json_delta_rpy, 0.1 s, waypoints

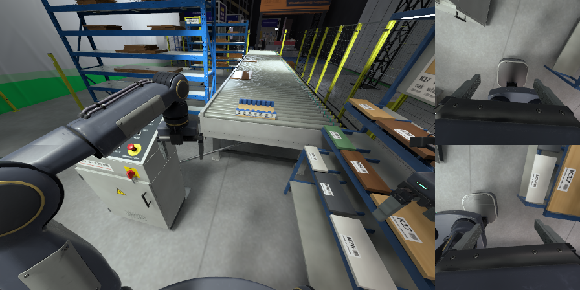R 224 -430 510, 0 0 -100, 0 -100 0, 110. L 428 116 510, 0 0 -100, 0 -100 0, 110. Base. Head 0 37. Camera 56 1 836, 80 0 -60, 0 -100 0

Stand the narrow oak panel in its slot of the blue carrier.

{"right": {"position": {"x": 1.0, "y": -0.8, "z": -0.4}, "rotation": {"roll": 0.0, "pitch": 0.1, "yaw": 0.0}}, "left": {"position": {"x": 1.0, "y": -0.8, "z": -0.2}}, "base": {"forward": 121.6, "left": 16.6, "turn_left": -12.7}}
